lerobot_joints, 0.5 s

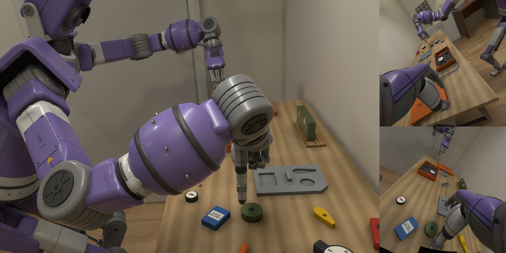R joints 66 63 -2 85 95 -98 -53, 485 -417 91, -1 1 -100, 51 86 1, 72, tips 15 -12 123, 16 105 124, 6 44 74, -10 40 66. L joints 116 40 -71 65 114 -90 -73, 585 190 91, 0 0 -100, 15 99 0, 22, tips 16 -21 125, 15 -72 126, 7 -43 74, -10 -40 66. Torso joints 305. Base. Camera 307 -918 451, 14 90 -41, 97 -20 -11
{"right_j1.pos": 65.9, "right_j2.pos": 63.1, "right_j3.pos": -2.0, "right_j4.pos": 84.6, "right_j5.pos": 94.6, "right_j6.pos": -97.6, "right_j7.pos": -52.9, "right_grip.pos": 75, "right_thumb_x.pos": 15.1, "right_thumb_y.pos": -12.3, "right_thumb_z.pos": 123.0, "right_index_x.pos": 15.6, "right_index_y.pos": 105.5, "right_index_z.pos": 123.8, "right_middle_x.pos": 6.1, "right_middle_y.pos": 43.7, "right_middle_z.pos": 74.3, "right_ring_x.pos": -10.1, "right_ring_y.pos": 40.2, "right_ring_z.pos": 66.2, "left_j1.pos": 116.0, "left_j2.pos": 40.2, "left_j3.pos": -70.7, "left_j4.pos": 64.6, "left_j5.pos": 114.1, "left_j6.pos": -89.8, "left_j7.pos": -73.4, "left_grip.pos": 22, "left_thumb_x.pos": 15.5, "left_thumb_y.pos": -21.0, "left_thumb_z.pos": 124.7, "left_index_x.pos": 15.4, "left_index_y.pos": -72.0, "left_index_z.pos": 125.7, "left_middle_x.pos": 6.6, "left_middle_y.pos": -43.1, "left_middle_z.pos": 73.8, "left_ring_x.pos": -9.8, "left_ring_y.pos": -40.2, "left_ring_z.pos": 65.9, "t1.pos": 305.0, "forward.pos": 0.0, "left.pos": 0.0, "turn_left.pos": 0.0}

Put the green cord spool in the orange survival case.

{"right_j1.pos": 66.8, "right_j2.pos": 62.6, "right_j3.pos": -3.1, "right_j4.pos": 84.0, "right_j5.pos": 93.7, "right_j6.pos": -97.6, "right_j7.pos": -54.3, "right_grip.pos": 74, "right_thumb_x.pos": 15.0, "right_thumb_y.pos": -9.1, "right_thumb_z.pos": 123.5, "right_index_x.pos": 15.1, "right_index_y.pos": 102.5, "right_index_z.pos": 124.4, "right_middle_x.pos": 6.2, "right_middle_y.pos": 43.5, "right_middle_z.pos": 74.8, "right_ring_x.pos": -10.1, "right_ring_y.pos": 40.2, "right_ring_z.pos": 66.1, "left_j1.pos": 116.0, "left_j2.pos": 40.2, "left_j3.pos": -70.7, "left_j4.pos": 64.6, "left_j5.pos": 114.2, "left_j6.pos": -89.8, "left_j7.pos": -73.4, "left_grip.pos": 23, "left_thumb_x.pos": 15.5, "left_thumb_y.pos": -20.6, "left_thumb_z.pos": 124.6, "left_index_x.pos": 15.4, "left_index_y.pos": -71.1, "left_index_z.pos": 125.7, "left_middle_x.pos": 6.5, "left_middle_y.pos": -43.3, "left_middle_z.pos": 73.9, "left_ring_x.pos": -9.8, "left_ring_y.pos": -40.2, "left_ring_z.pos": 66.0, "t1.pos": 305.0, "forward.pos": 0.0, "left.pos": 0.0, "turn_left.pos": 0.0}
